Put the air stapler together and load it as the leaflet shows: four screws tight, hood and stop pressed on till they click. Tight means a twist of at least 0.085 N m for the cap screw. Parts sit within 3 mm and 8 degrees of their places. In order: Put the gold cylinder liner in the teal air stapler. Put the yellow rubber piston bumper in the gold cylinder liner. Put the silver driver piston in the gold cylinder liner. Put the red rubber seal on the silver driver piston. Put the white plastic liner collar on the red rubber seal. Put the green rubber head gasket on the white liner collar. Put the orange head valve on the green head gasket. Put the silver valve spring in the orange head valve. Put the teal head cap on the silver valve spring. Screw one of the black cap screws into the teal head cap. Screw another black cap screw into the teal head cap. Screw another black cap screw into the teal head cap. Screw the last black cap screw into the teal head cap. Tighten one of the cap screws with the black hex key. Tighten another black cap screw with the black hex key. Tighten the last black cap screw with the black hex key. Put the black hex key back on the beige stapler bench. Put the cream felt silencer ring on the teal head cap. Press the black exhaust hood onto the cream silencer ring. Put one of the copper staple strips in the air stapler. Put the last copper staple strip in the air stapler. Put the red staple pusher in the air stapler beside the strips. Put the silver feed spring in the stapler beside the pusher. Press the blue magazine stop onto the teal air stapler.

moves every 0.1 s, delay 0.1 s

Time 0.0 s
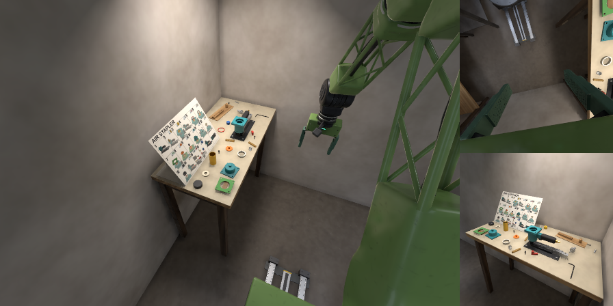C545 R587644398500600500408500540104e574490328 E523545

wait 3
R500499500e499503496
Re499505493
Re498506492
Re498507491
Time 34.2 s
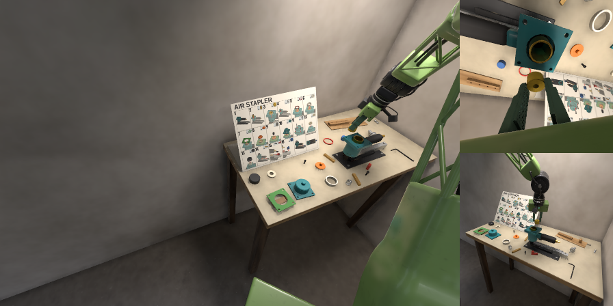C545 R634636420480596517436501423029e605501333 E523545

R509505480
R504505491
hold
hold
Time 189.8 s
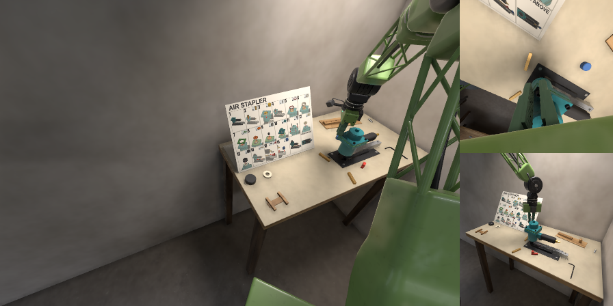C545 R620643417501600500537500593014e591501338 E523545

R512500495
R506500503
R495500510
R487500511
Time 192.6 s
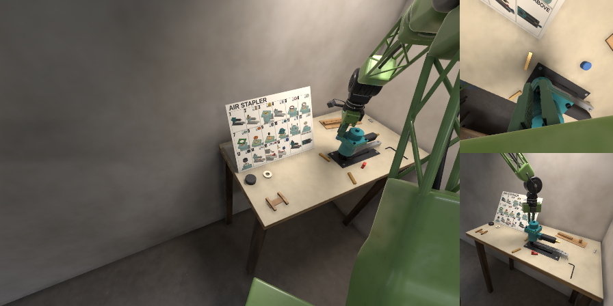C545 R622643416500600501537499593015e593500337 E523545

R506500503
R495500510
R487500511
R488500505
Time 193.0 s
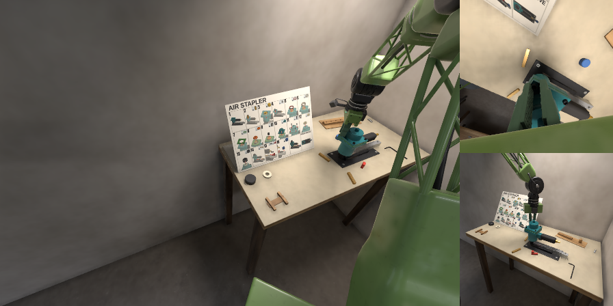C545 R622643418500600500538500593015e593501338 E523545

R494500497
R505500491
R512500489
R513500495
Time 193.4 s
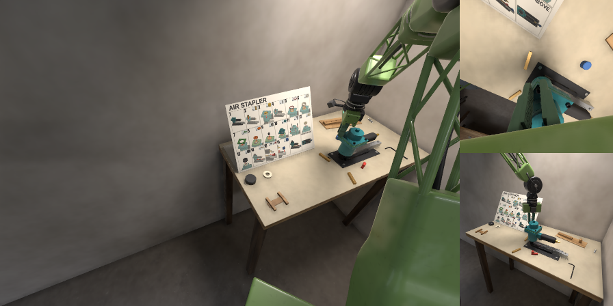C545 R621643417501600500537499593015e592501338 E523545

R507500503
R496500509
R487500511
R487501505
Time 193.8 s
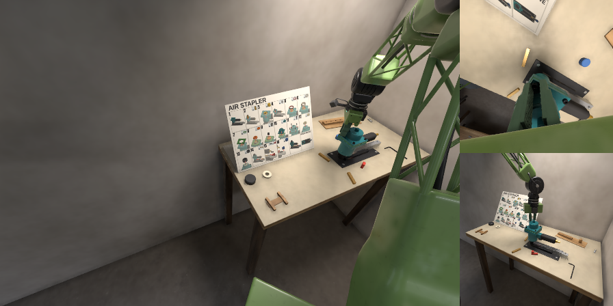C545 R622643418500600500537500593015e593501338 E523545

R492501498
R502501492
R512500490
R513500495
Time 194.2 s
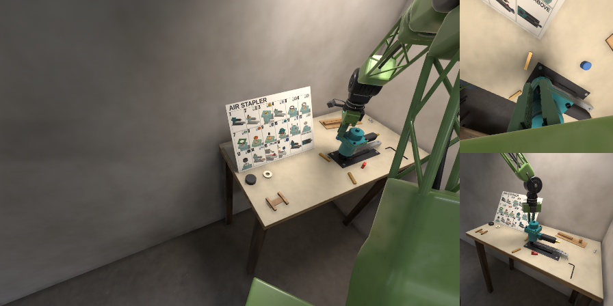C545 R621643417501600500537500593015e592501338 E523545

R507500503
R496500509
R487501511
R487500505
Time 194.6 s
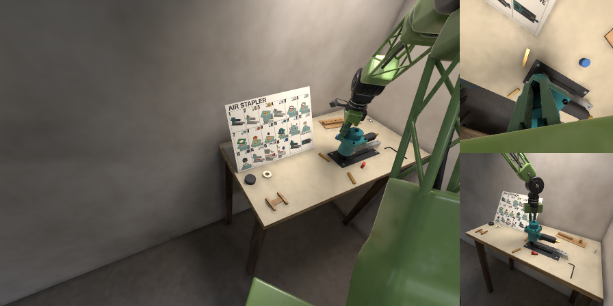C545 R622643418500600500537500593015e593501338 E523545

R492501498
R503500491
R513500489
R513500495
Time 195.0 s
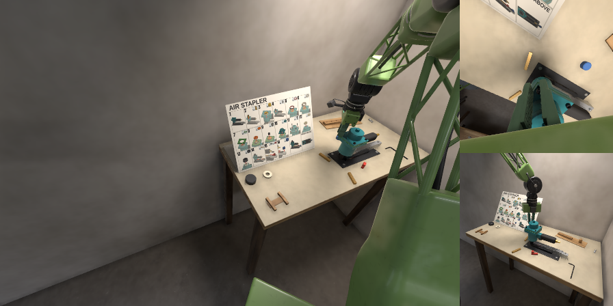C545 R621643417501600500537499593015e592500338 E523545

R508500502
R501500504
R495500503
R495500501
